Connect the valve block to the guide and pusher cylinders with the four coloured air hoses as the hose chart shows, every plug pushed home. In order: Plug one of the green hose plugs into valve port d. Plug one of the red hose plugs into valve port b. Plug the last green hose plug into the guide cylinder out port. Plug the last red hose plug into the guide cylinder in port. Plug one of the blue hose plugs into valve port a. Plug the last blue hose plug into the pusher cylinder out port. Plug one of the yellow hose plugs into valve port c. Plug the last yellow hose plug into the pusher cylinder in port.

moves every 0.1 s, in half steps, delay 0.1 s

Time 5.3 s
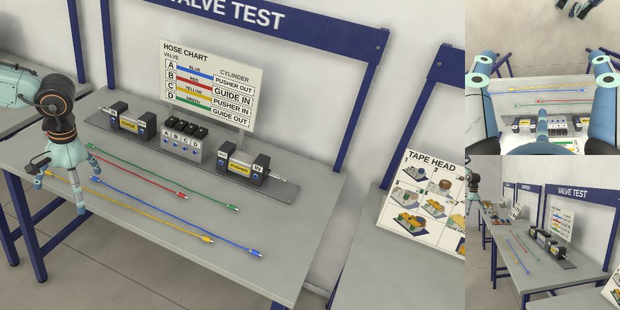C537 R420672436500600500450500586142t500418647i571541647m429541647e336595418

hold
B503498503
B509494512
B518488523
B528483534
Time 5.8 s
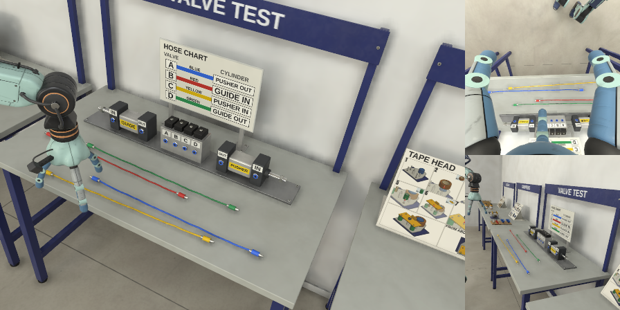C537 R423672439500600500447500585142t500418647i571541647m429541647e341595418

B537478544
B543474553
B548471559
B553469564
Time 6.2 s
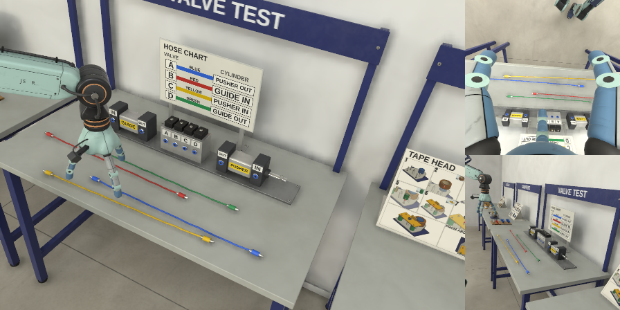C537 R440672455500600500434500575142t500418647i571541647m429541647e361595422

B555469566
B555469567
B552470564
B548472559
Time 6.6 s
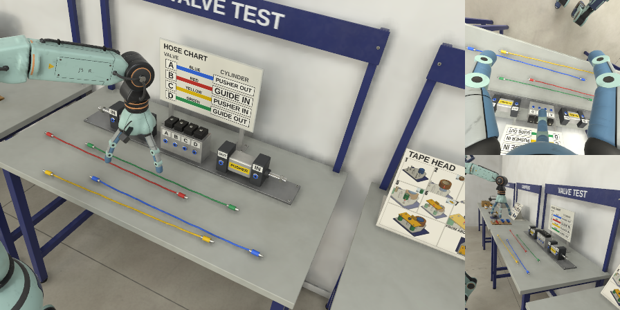C537 R457672480500600500420500561142t500418647i571541647m429541647e386595431

B544474554
B538477546
B530481537
B521487527
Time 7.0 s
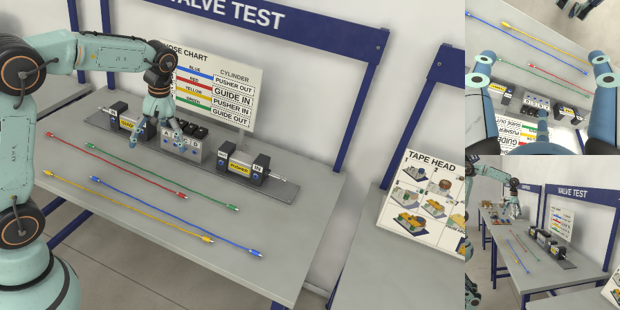C537 R466672499500600500413500548142t500418647i571541647m429541647e403595440

B512493515
hold
hold
hold
